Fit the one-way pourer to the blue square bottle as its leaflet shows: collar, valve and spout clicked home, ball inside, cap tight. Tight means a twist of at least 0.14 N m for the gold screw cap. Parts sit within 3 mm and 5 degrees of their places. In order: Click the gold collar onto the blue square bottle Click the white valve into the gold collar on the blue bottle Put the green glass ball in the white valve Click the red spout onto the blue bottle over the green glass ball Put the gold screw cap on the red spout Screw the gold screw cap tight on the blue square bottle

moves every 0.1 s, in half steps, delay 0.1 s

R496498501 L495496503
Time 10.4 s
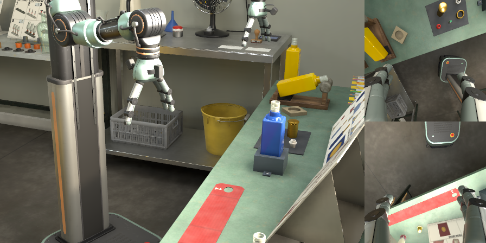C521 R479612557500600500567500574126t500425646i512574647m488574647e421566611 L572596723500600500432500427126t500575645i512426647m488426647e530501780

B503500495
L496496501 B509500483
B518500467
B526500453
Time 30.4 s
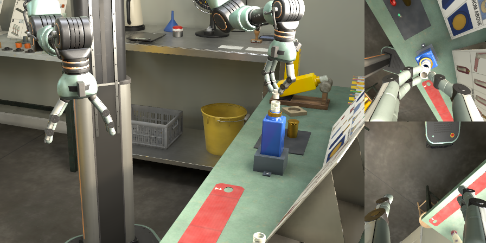C521 R440612520500600500591500542126t500425646i512574647m488574647e408566592 L571609607496600505564507423010t500513645i512486647m488486647e541565674

L498500501502500499500
L498502501504500499500
L497502499506500498500
L497500499507500496500
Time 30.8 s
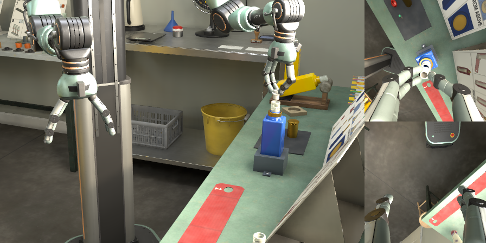C521 R440612520500600500591500542126t500425646i512574647m488574647e408566592 L572610607497600508564509423010t500513645i512486647m488486647e539565671

L497504502
L498508501502500499500
L498510501
L498508501
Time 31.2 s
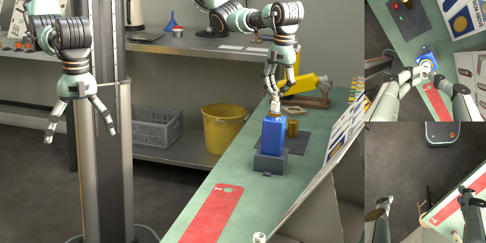C521 R440612520500600500591500542126t500425646i512574647m488574647e408566592 L572612606498599510564509424010t500513645i512486647m488486647e538566670

L497508502
L497508502
L497506502
Li500507497m500505498
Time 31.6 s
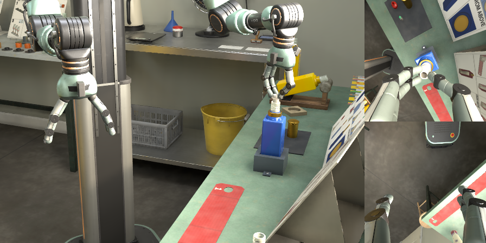C521 R440612520500600500591500542126t500425646i512574647m488574647e408566592 L571613607498599510564509424010t500513645i512486647m488486646e537566670

Lt500494498i500508497m500506498
Lt500493498
hold
L498504501t500490496i500511496m500509497
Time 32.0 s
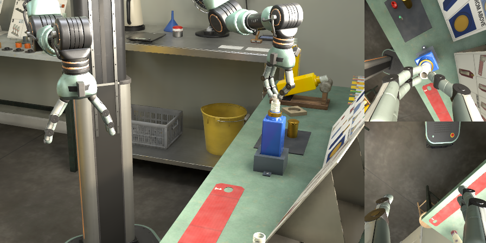C521 R440612520500600500591500542126t500425646i512574647m488574647e408566592 L571613606498599510564509424010t500513645i512486647m488486646e537566670

L499508503
L499512503t500490496
L499514503
L499514503
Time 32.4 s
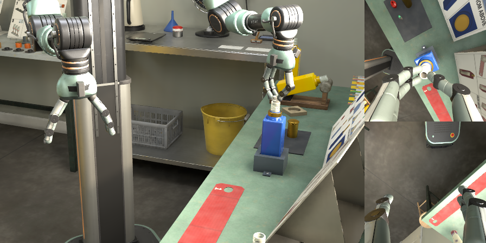C521 R440612520500600500591500542126t500425646i512574647m488574647e408566592 L571615606498599510564509424009t500512644i512486647m488485647e537566670

L499518503
L499520503
L501518502
L501512502
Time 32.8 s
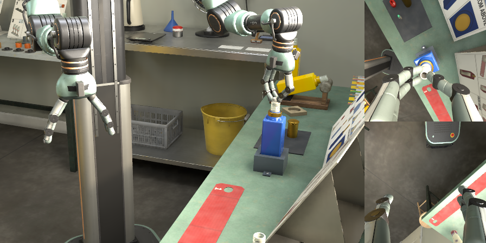C521 R440612520500600500591500542126t500425646i512574647m488574647e408566592 L571616606498599510564509424007t500511644i512487647m488486646e537566670

L499506503
L499500503
L499496503
L499492503
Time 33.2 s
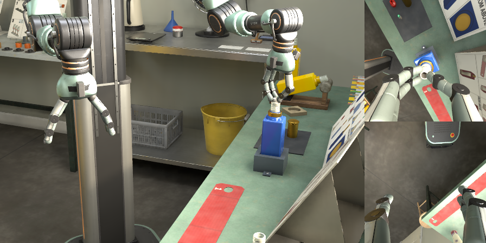C521 R440612520500600500591500542126t500425646i512574647m488574647e408566592 L571616606498599511564510424007t500511644i512487647m488486646e537567670

hold
Lt500494498i500508497m500506498
Lt500493497i500509496m500507497
Lt500492497i500510496m500508497
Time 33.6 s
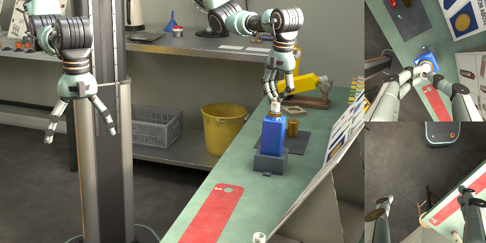C521 R440612520500600500591500542126t500425646i512574647m488574647e408566592 L571616607498599510564509424008t500512644i512487647m488486647e537567670

Lt500491496m500509496
Lt500494498i500507498m500505498
Lt500499500i500501500m500501500
L498494501t500501500i500499500m500499500
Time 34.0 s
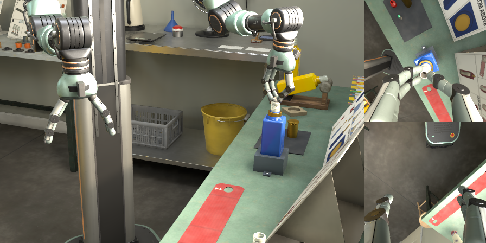C521 R440612520500600500591500542126t500425646i512574647m488574647e408566592 L572615607498599510564509424010t500512645i512486648m488485647e537566670

Lt500503500i500498500m500498500
L502496506t500504499i500496499m500496499
L509498518t500507500i500493499m500494500
L519502533500498500500t500509500i500492499m500493499
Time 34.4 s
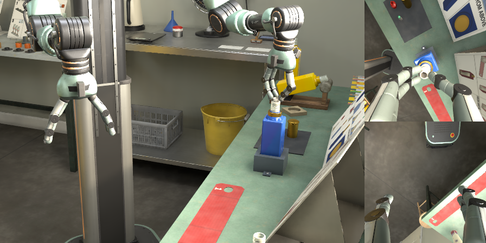C521 R440612520500600500591500542126t500425646i512574647m488574647e408566592 L573615608498599511564509424017t500516644i512483647m488482647e538566672

L528506546500494500500t500507501m500495500
L530514562498492501500t500505501
L525528577497490499500
L517540583496488498500
